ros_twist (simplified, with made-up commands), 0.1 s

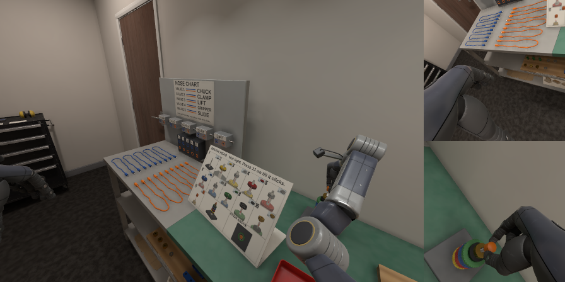R 626 -504 192, 0 0 -100, 90 -44 0, 5, tips 15 32 124, 16 58 125, 7 45 63, -10 43 56, -22 42 51. L 428 341 332, 0 0 -100, -100 0 0, 96, tips 15 12 123, 21 -106 124, 4 -106 125, -13 -107 122, -28 -104 102. Base. Camera 127 -8 595, 93 -9 -37, -9 -100 0

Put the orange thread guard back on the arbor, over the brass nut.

right_twist: {linear: {x: 0.000, y: 0.001, z: -0.041}, angular: {x: 0.00, y: 0.00, z: 0.00}}
right_gripper: {position: 0.000}
right_thumb: {thumb_x: 0.000, thumb_y: 0.000, thumb_z: 0.000}
right_index: {index_x: 0.000, index_y: 0.000, index_z: 0.000}
right_middle: {middle_x: 0.000, middle_y: 0.000, middle_z: 0.000}
right_ring: {ring_x: 0.000, ring_y: 0.000, ring_z: 0.000}
right_little: {little_x: 0.000, little_y: 0.000, little_z: 0.000}
left_twist: {linear: {x: 0.000, y: 0.000, z: 0.000}, angular: {x: 0.00, y: 0.00, z: 0.00}}
left_gripper: {position: 0.096}
left_thumb: {thumb_x: 0.000, thumb_y: 0.000, thumb_z: 0.000}
left_index: {index_x: 0.000, index_y: 0.000, index_z: 0.000}
left_middle: {middle_x: 0.000, middle_y: 0.000, middle_z: 0.000}
left_ring: {ring_x: 0.000, ring_y: 0.000, ring_z: 0.000}
left_little: {little_x: 0.000, little_y: 0.000, little_z: 0.000}
cmd_vel: {linear: {x: 0.000, y: 0.000}, angular: {z: 0.00}}
